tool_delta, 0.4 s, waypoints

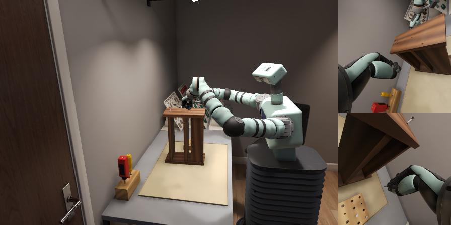R 88 562 1639, -6 100 7, -97 -4 -26, 0, tips 13 35 104, 20 41 105, 6 42 105. L 83 414 1292, -4 100 4, 62 5 -79, 0, tips 29 -54 86, 17 -35 53, 5 -33 53. Base. Camera 821, -1 31 95, 100 4 0

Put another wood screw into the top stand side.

R562528351501505475500t501501500i500499500m500499500 L500500500t500500500i501500501m500500500 B500500500
